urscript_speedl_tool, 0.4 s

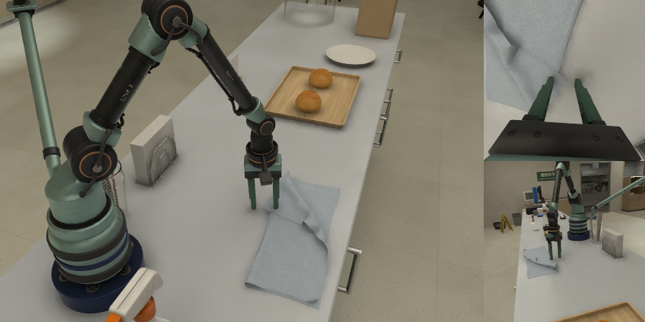R 51 688 739, 6 100 4, -100 6 4, 41. Camera 705, 0 60 80, 100 1 0

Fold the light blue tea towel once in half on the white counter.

speedl(in_tool([0.001, 0.001, 0.014, 0.00, 0.00, 0.00]), a=5)
rq_move(124)
